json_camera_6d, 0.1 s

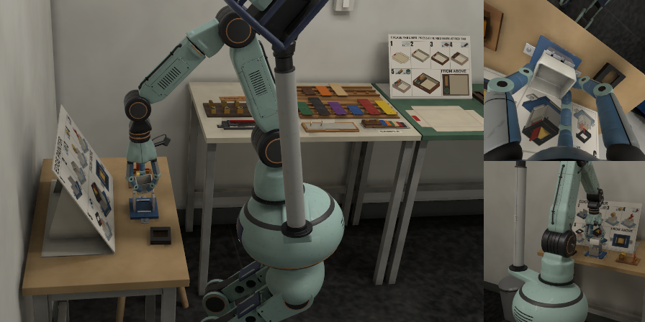R -290 71 1932, 1 89 45, 19 44 -88, 45, tips 0 -57 149, 13 12 147, -13 12 147. Base. Camera 1070, 8 -89 -46
{"arm": {"position": [-0.290, 0.071, 1.932], "rotation": [0.982, -0.091, 0.168, 0.191, 0.440, -0.878], "gripper": 0.045, "thumb": [0.000, -0.057, 0.149], "index": [0.013, 0.012, 0.147], "middle": [-0.013, 0.012, 0.147]}, "base": [0.000, 0.000, 0.000]}

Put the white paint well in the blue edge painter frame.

{"arm": {"position": [-0.289, 0.074, 1.932], "rotation": [0.982, -0.091, 0.167, 0.190, 0.441, -0.877], "gripper": 0.031, "thumb": [0.000, -0.039, 0.149], "index": [0.010, 0.001, 0.144], "middle": [-0.009, 0.000, 0.143]}, "base": [0.000, 0.000, 0.000]}
